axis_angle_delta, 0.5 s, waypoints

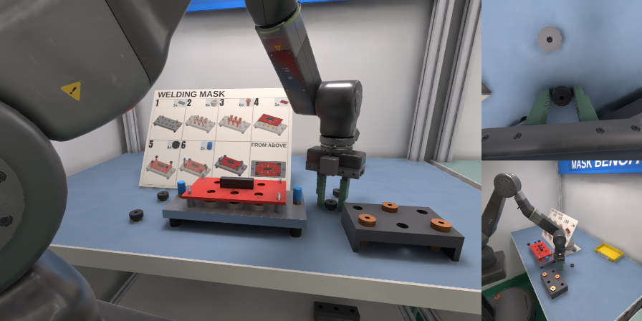R 535 -259 16, -1 0 -100, -37 -93 0, 35. Base. Camera -9 -212 265, 92 28 -28, 28 -96 -2

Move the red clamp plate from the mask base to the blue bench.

position: 0.1 0.0 3.4; rotation: -0.03 -0.04 -1.00 6.8
base: 0.0 0.0 0.0
